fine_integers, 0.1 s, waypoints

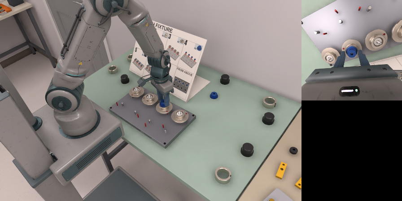R 396 -139 78, -1 -1 -100, 27 96 -1, 41. Base. Camera -169 -729 850, 47 56 -68, 68 -72 -12
39635,-13929,7806,-4234,-31078,91,4080,0,0,0

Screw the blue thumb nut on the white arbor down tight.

39610,-13889,7828,-2503,-31263,64,4080,1,3,0
